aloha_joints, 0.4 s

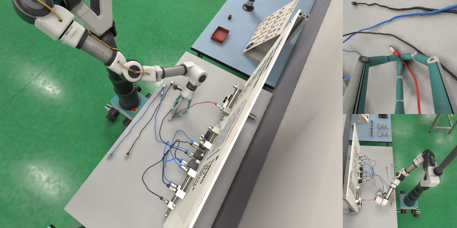R joints 41 -12 -81 45 25 -108 -24, 487 -24 14, -5 -64 -76, 6 76 -65, 5, tips 0 -9 199, 8 4 199, -7 4 199. Torso joints 527. Base. Camera 709 -396 1038, -22 33 -92, 81 59 2
[0.718, -0.215, -1.406, 0.780, 0.443, -1.877, -0.412, 0.03, 0.000, -0.009, 0.199, 0.008, 0.004, 0.199, -0.007, 0.004, 0.199, 0.527, 0.000, 0.000, 0.000]

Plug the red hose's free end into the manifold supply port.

[0.729, -0.274, -1.440, 0.660, 0.451, -1.845, -0.420, 0.01, 0.000, -0.010, 0.199, 0.008, 0.004, 0.199, -0.009, 0.005, 0.199, 0.527, 0.000, 0.000, 0.000]
